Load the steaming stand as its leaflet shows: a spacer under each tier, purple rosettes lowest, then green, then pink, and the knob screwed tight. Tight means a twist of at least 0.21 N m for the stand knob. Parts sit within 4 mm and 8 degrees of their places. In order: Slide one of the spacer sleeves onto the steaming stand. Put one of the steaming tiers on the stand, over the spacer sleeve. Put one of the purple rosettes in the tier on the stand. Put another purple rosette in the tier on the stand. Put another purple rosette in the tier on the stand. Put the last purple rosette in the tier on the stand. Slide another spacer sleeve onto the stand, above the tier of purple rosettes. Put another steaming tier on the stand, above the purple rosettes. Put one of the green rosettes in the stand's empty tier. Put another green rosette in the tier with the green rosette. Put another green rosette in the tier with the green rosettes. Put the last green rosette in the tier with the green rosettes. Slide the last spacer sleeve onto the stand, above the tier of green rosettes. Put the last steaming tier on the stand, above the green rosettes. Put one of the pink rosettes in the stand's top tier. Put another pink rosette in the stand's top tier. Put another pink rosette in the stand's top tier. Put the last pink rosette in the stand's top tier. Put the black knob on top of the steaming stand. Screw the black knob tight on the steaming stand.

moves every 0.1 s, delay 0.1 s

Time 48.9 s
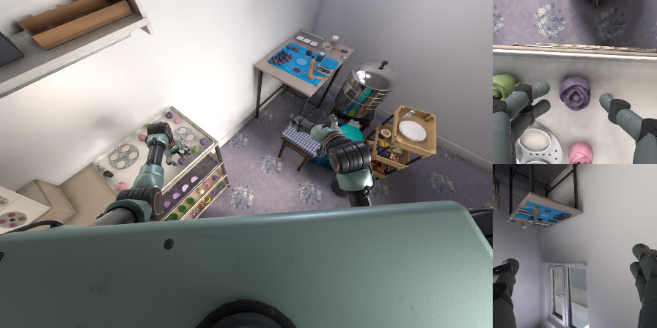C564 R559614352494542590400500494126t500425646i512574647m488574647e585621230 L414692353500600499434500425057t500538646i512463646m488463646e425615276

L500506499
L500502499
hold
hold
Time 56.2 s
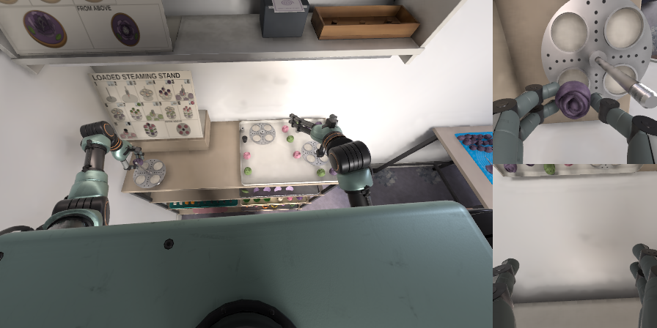C564 R559613352494542590400500494126t500425646i512574647m488574647e585621230 L369680342499600500490500401032t500525645i512475646m488475646e398608269

L500513499
L500505499
L501501498
hold
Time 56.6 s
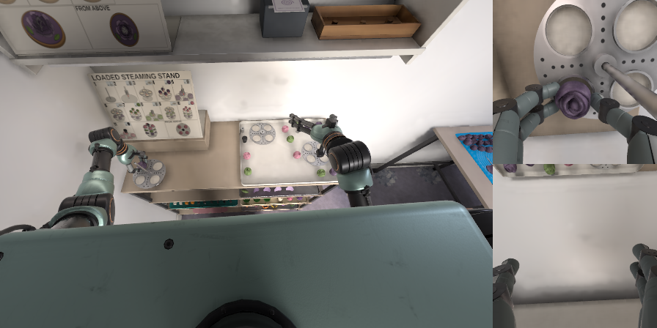C564 R559614352494542590400500494126t500425646i512574647m488574647e585621230 L369685341499600500490499401032t500525645i512475646m488475646e399608270

hold
hold
hold
hold
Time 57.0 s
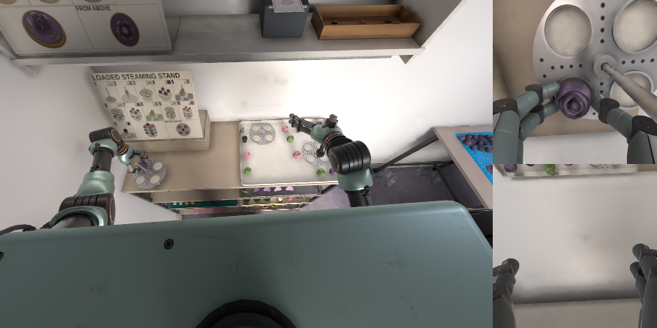C564 R559614352494542590400500494126t500425646i512574647m488574647e585621230 L369685341499600500490500401032t500525645i512475646m488475646e399608270

L501498499
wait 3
L501499499500500499500t500495499i500505499m500504499
Lt500500499i500501500m500501500
Lt500501500i500498500m500498500
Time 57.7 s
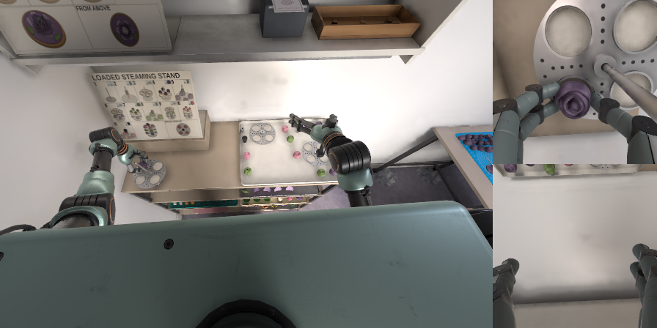C564 R559614352494542590400500494126t500425646i512574647m488574647e585621230 L369685341500600500490500401033t500525645i512475647m488475646e399608270

Lt500502500i500497500m500497500
Lt500503500i500496500m500496500
Lt500505500i500496500m500495500
Lm500497500
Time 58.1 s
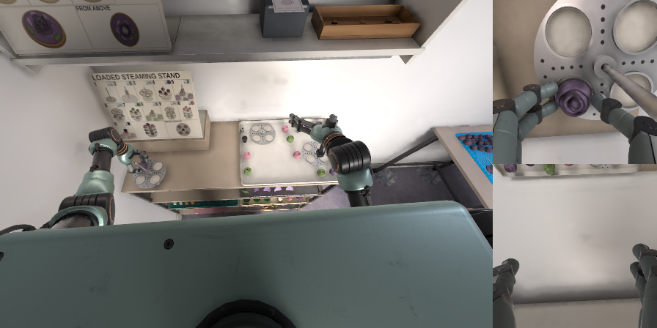C564 R559614352494542590400500494126t500425646i512574647m488574647e585621230 L369685341500600500490500401038t500528645i512472647m488472646e399608270

hold
L500492499
L501481499
L501470499
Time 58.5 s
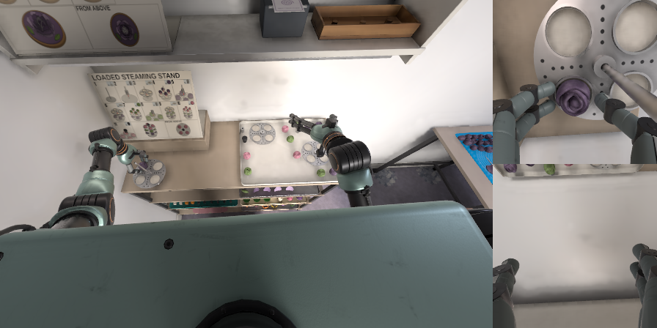C564 R559614352494542590400500494126t500425646i512574647m488574647e585621230 L369683341500600500490500401045t500532645i512470647m488469646e398608269

L501464499
L500461499
L500461499
L500460499
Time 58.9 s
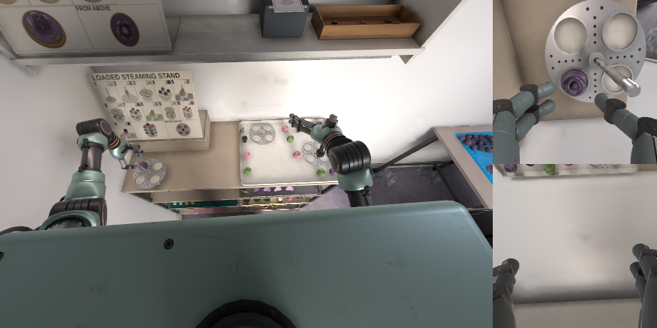C564 R559614352494542590400500494126t500425646i512574647m488574647e585621230 L369669341500600500490500401045t500532645i512470647m488469646e393606266

L501461499
L505462496
L512465490500499500500
L523477481
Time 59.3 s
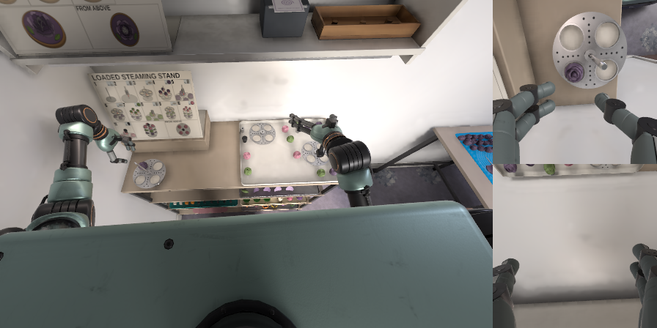C564 R559614352494542590400500494126t500425646i512574647m488574647e585621230 L370655341500600500490500401045t500532645i512470647m488469646e390604264

L535495471500498500500
L543509464
L545513463500498499500
L543518466500498499500
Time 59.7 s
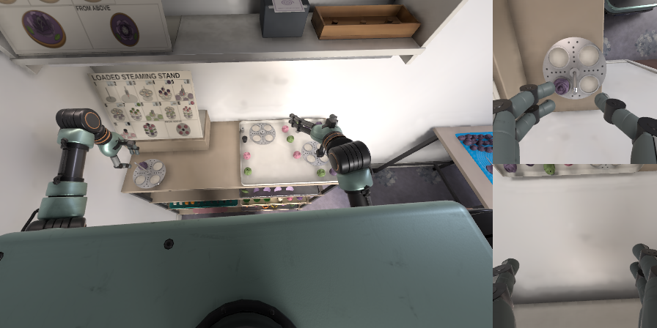C564 R559614352494542590400500494126t500425646i512574647m488574647e585621230 L382651331499600500492500400045t500532645i512469647m488469646e388606252

L539526469499498499500
L530530476
L517529487
L507522494
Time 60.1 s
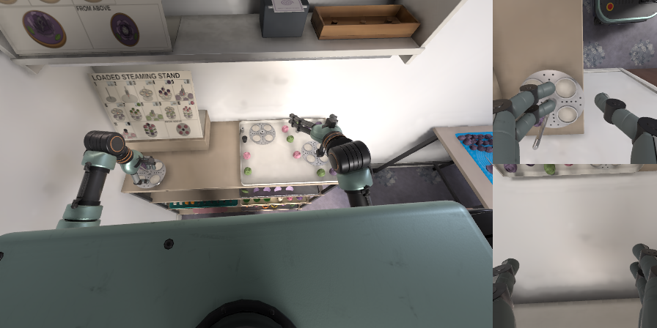C564 R559614352494542590400500494126t500425646i512574647m488574647e585621230 L398662318500600500494500400045t500532645i512469647m488469646e395614239

L501511498
hold
L500499499
hold
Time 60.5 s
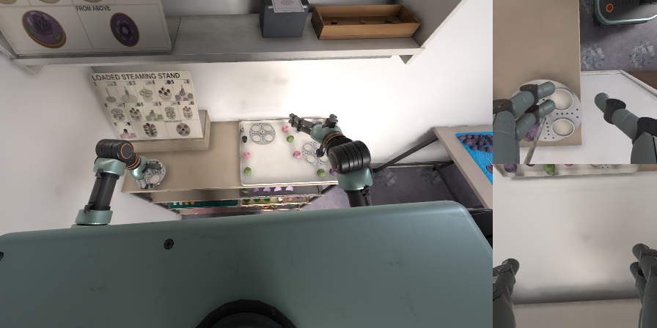C564 R559614352494542590400500494126t500425646i512574647m488574647e585621230 L399667317500600499494499400045t500532645i512469647m488469646e397615238

B501498497
B503493490
B507485479
B511476467
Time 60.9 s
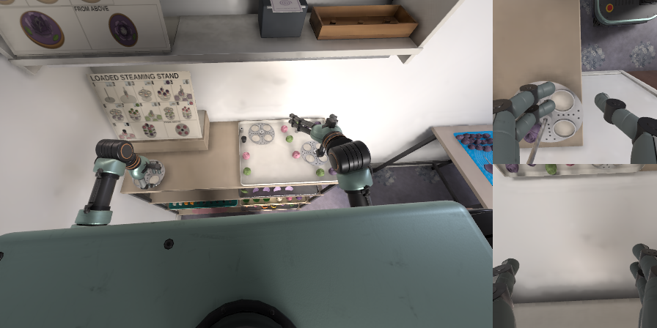C564 R560613353495542590400500494126t500425646i512574647m488574647e587621231 L400667317500600500494500400045t500532645i512469647m488469646e399615241

B514468456
L504498501500499501500 B516459445
B518454437
B521448429
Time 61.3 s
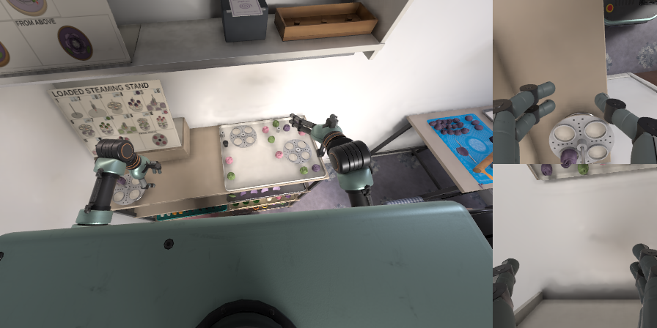C564 R560614352495542590400500494126t500425646i512574647m488574647e589621229 L400667317500600500495500400045t500532645i512469647m488469646e401615242

B522445425
B522442420
B522440418
B523438415
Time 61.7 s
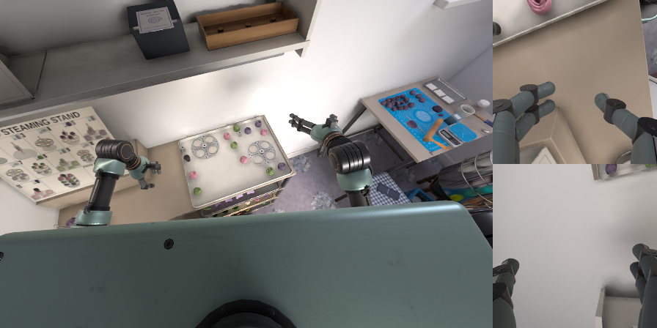C564 R559614352494542590400500494126t500425646i512574647m488574647e588621228 L399667317500600499495499400045t500532645i512469647m488469646e400615242

B523439416
B522443421
B521446426
B520451432
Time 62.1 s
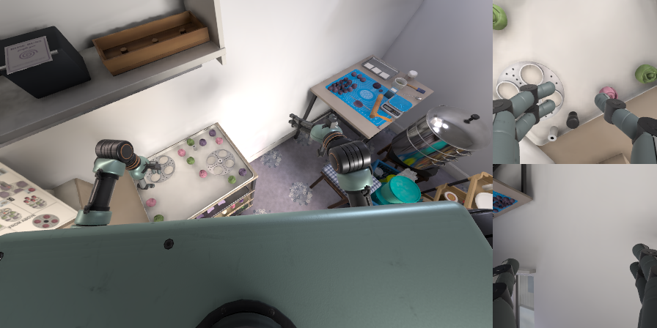C564 R559614352494543590400500494126t500425646i512574647m488574647e587621228 L399667316500600499495499400045t500532645i512469647m488469646e399615241

B517457440
B515463449
B512470459
B510479469
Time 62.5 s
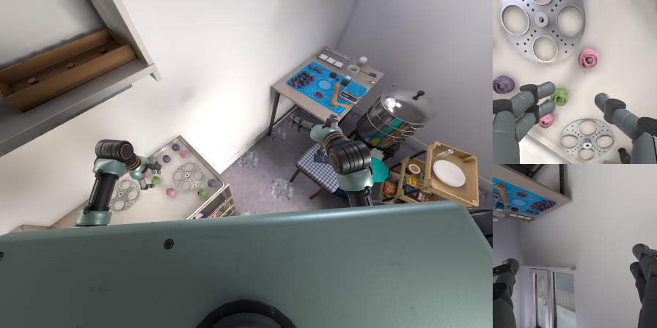C564 R559614352494542590400500494126t500425646i512574647m488574647e586621229 L399667316499600499495499400045t500532645i512469647m488469646e397615239

B506488482
hold
hold
hold
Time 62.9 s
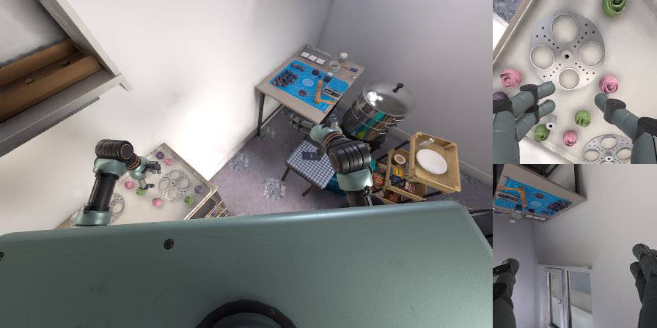C564 R559614352494542590400500494126t500425646i512574647m488574647e583621229 L398667316499600499495499400045t500532645i512469647m488469646e395615237

hold
hold
hold
hold
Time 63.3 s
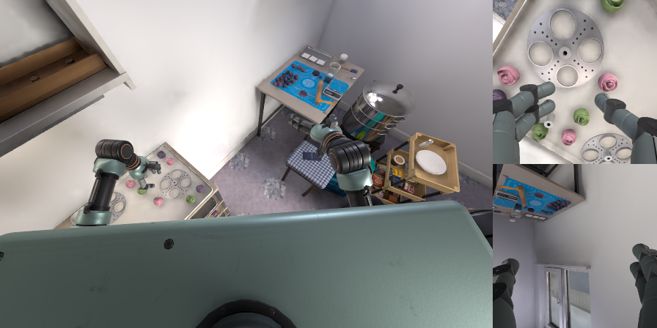C564 R559613353494542590400500494126t500425646i512574647m488574647e585621231 L399667317500600500495500400045t500532645i512469647m488469646e397615238

hold
hold
hold
L494501506500499500500
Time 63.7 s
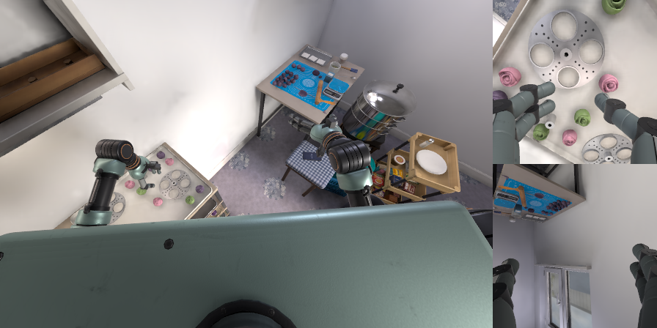C564 R559614352494542590400500494126t500425646i512574647m488574647e585621230 L399667317500600500495500400045t500532645i512469647m488469646e397615238

L488504514500498500500
L480508524500497500500
L474510529500497500500
L470510532501496500500
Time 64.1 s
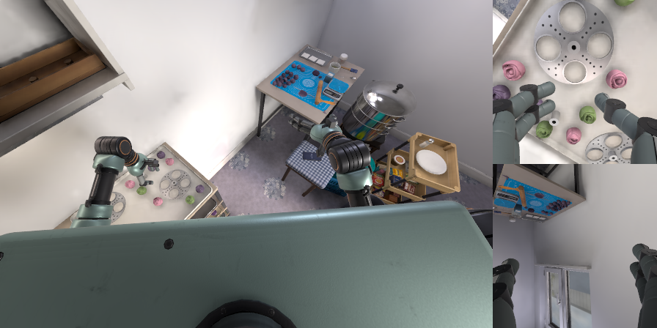C564 R559614353494542590400500494126t500425646i512574647m488574647e585621230 L393670324500600499498499400045t500532645i512469647m488469646e397615247

L469510533501496500500
L471510532501496501500
L473510530501496501500
L478507524501497501500
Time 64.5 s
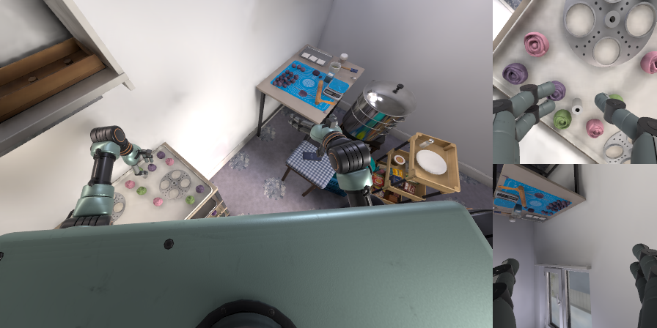C564 R559614352494542590400500494126t500425646i512574647m488574647e585621230 L381674338500600500504500400045t500532645i512469647m488469646e399611262

L485505516500498501500
L493502507
hold
L500498499
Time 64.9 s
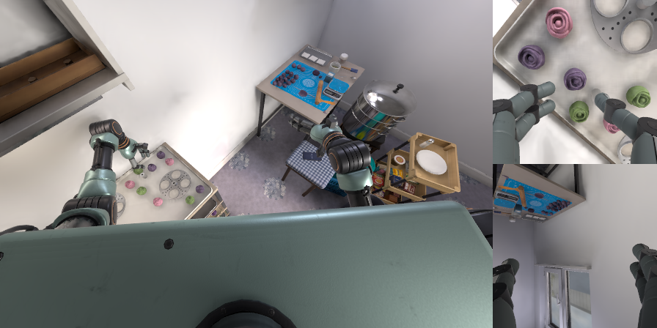C564 R559614352494542590400500494126t500425646i512574647m488574647e585621230 L375677344500600499506499400045t500532645i512469647m488469646e400609269

hold
L501501499t500504500i500496500m500496500
L501512499t500506500i500494500m500494500
L500525499501500500500i500494500
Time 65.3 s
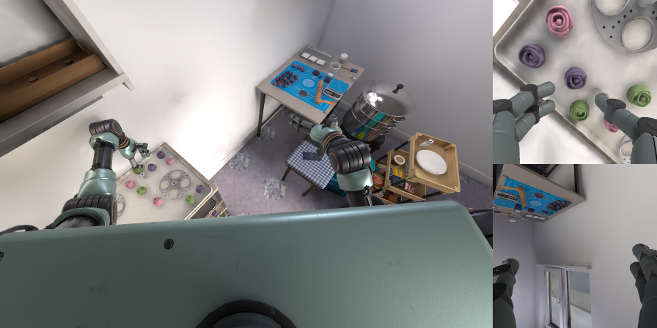C564 R559614352494542590400500494126t500425646i512574647m488574647e585621230 L375677344500600500506500400046t500532645i512469647m488469646e400609269

L500532499
L500534499m500498500
L500528499
L501521499
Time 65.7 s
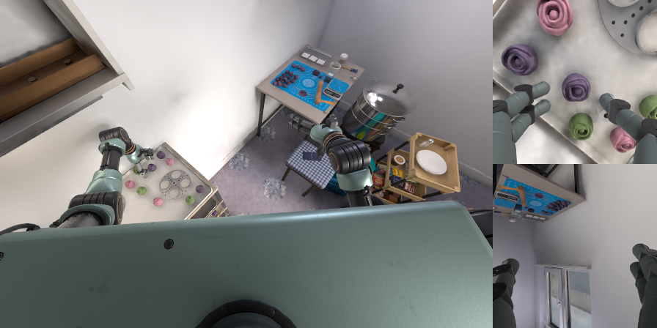C564 R559614352494542590400500494126t500425646i512574647m488574647e585621230 L375691344500600500506500400057t500537645i512463647m488464646e404609274

L501511499
L501503499
hold
hold
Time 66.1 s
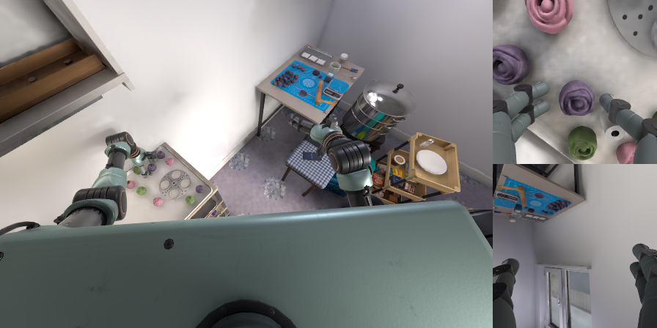C564 R559614352494542590400500494126t500425646i512574647m488574647e585621230 L375695344500600500506500400057t500537645i512463647m488463646e404608275

Lt500496500i500504500m500504500
Lt500488500i500512500m500512500
Li500512500m500512500
Li500508500m500507500
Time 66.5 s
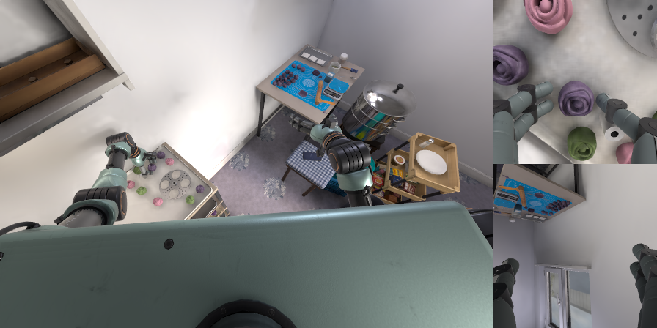C564 R559614352494542590400500494126t500425646i512574647m488574647e585621230 L375695344500600500506500400040t500529645i512472647m488472647e405608275

Lt500496499i500503499m500503499
Lt500493498i500506498m500506498
Lt500489497i500508498m500509498
hold
L500496499i500508498
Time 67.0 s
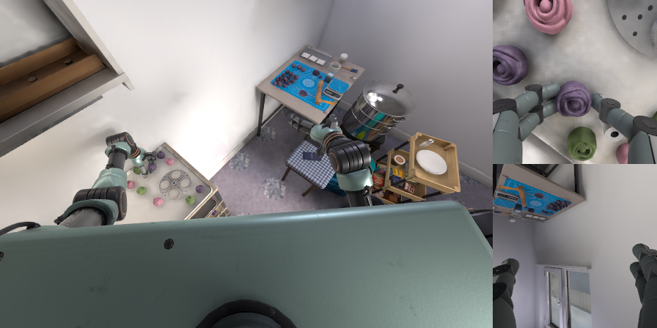C564 R559614352494542590400500494126t500425646i512574647m488574647e585621230 L375695344500600500506500400033t500525645i512475646m488475646e405608275

L500487499
L500476498
L502465494500501500500
L504459487500502500500
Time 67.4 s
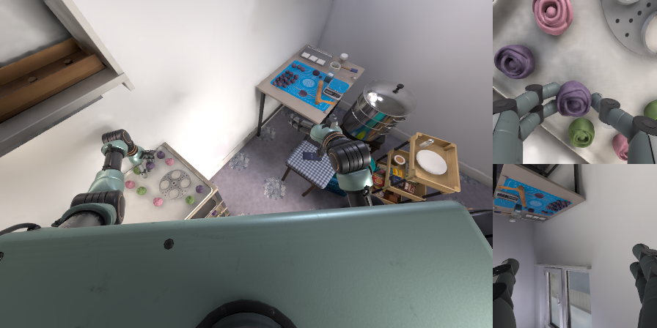C564 R559614352494542590400500494126t500425646i512574647m488574647e585621230 L375687343500600500506500400033t500525645i512476646m488475646e402610270

L507456479500503499500
L509457473500504499500
L509465475499505500500
L508474481499504500500
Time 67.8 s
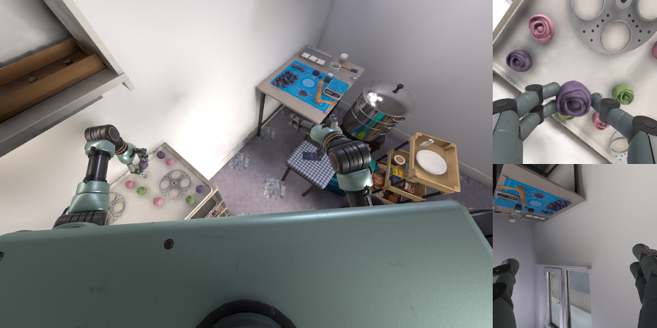C564 R559613352494542590400500494126t500425646i512574647m488574647e585621230 L378670334499600501500501400033t500525645i512476646m488475646e395611256

L505486490
hold
hold
hold
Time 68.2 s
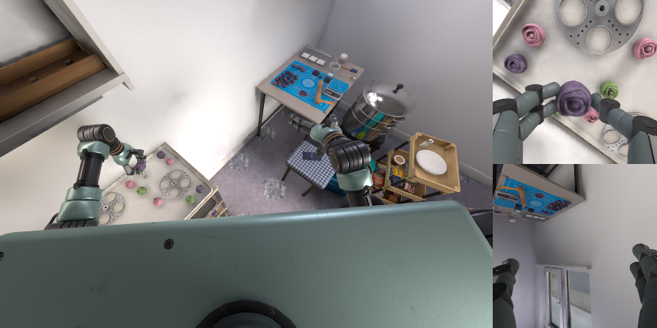C564 R559614352494542590400500494126t500425646i512574647m488574647e585621230 L379667332500600500499500400033t500525645i512476646m488475646e393610253

hold
B498503506
B494507516
B489513528
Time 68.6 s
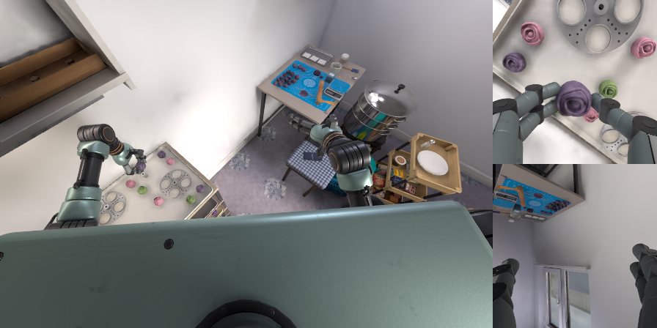C564 R559614352494542590400500494126t500425646i512574647m488574647e584621229 L379667332500600500499500400033t500525645i512476646m488475646e392610254

B485518539
B480524550
B476528560
B473531568
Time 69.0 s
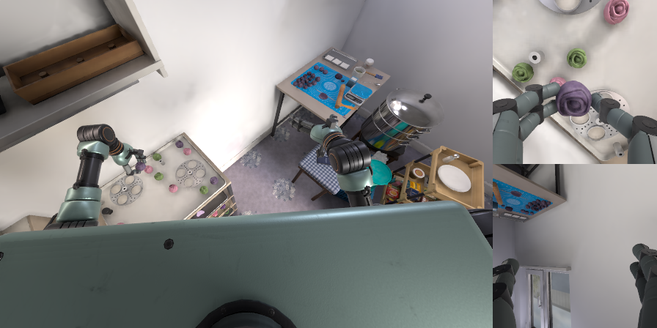C564 R559614352494542590400500494126t500425646i512574647m488574647e586621228 L379667331500600500499500400033t500525645i512476646m488475646e394610256

B471533574
B468535580
L501498498 B467536582
B467537583
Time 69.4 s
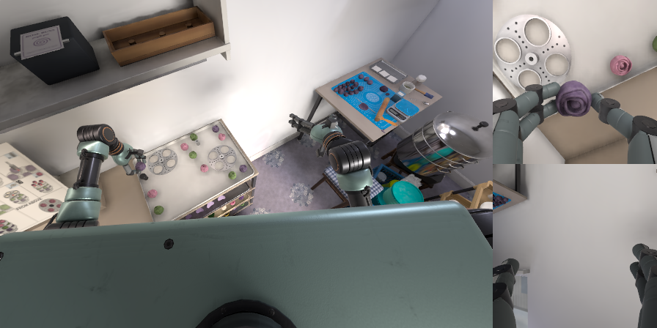C564 R559614352494542590400500494126t500425646i512574647m488574647e585621229 L379667331500600500499500400033t500525645i512476646m488475646e392610252

B468536581
B469535579
B470533575
B472531571
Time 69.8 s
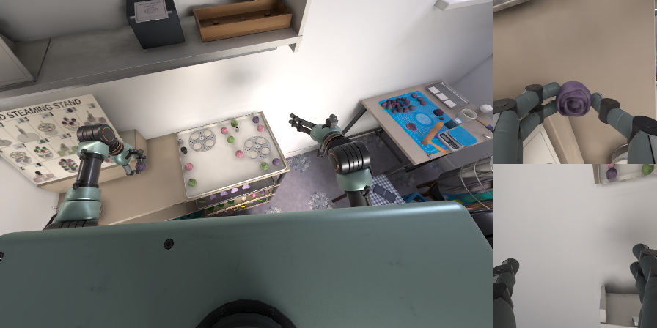C564 R560613352495542590400500494126t500425646i512574647m488574647e586621230 L380667332500600500499500400033t500525645i512476646m488475646e393610253

B475528562
B480524553
B484520543
B488514532
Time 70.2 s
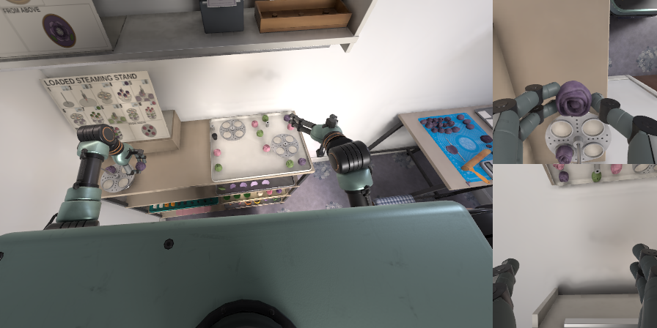C564 R560613353495542591400500494126t500425646i512574647m488574647e586621231 L380667332500600500499500400033t500525645i512476646m488475646e394610254

B493509519
hold
hold
hold
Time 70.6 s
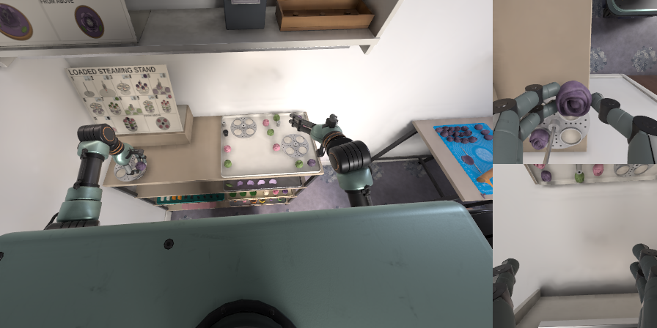C564 R560613353495542590400500494126t500425646i512574647m488574647e586621231 L380667332500600500499500400033t500525645i512476646m488475646e393610254

hold
hold
hold
hold
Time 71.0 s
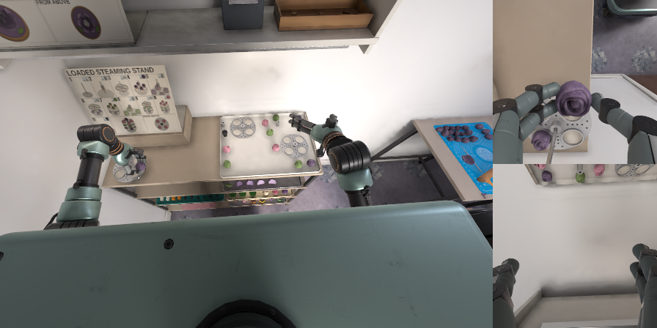C564 R559614352494542590400500494126t500425646i512574647m488574647e585621230 L379667332500600500499500400033t500525645i512476646m488475646e393610253

hold
hold
hold
L499499499
